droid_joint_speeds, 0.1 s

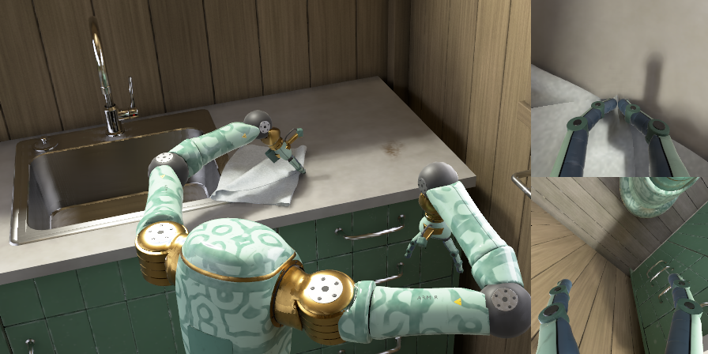R joints 111 76 -75 125 110 -111 -37, 302 -258 986, 0 0 -100, 0 100 0, 83, tips 0 -50 96, 0 49 97. L joints 100 41 -87 67 -78 62 -112, 585 173 921, 41 -40 -82, -70 -71 0, 0, tips 0 3 98, 0 -7 98. Torso joints 271. Camera -764 -604 1856, 71 47 -52, 51 -86 -7

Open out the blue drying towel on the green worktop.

[0.00, 0.01, 0.00, 0.01, 0.00, 0.00, 0.00, 0.00, 0.000, 0.000, 0.000, 0.000, 0.000, 0.000, 0.11, -0.02, 0.04, -0.08, 0.04, 0.14, -0.03, 1.00, 0.000, 0.000, 0.000, 0.000, 0.000, 0.000, 0.000]
